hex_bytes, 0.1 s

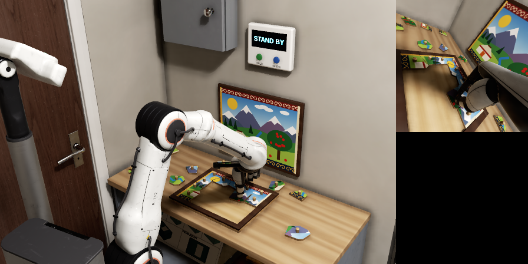R 112 908 1324, -2 100 8, -1 -8 100, 0, tips 21 52 177, 23 80 179, 9 64 92, -15 60 81, -31 59 74. Base. Camera 952, -2 45 90, 100 5 0

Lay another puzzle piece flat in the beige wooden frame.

7EC808809800800800FF1800800800800800800800800800800800800800800800800800800
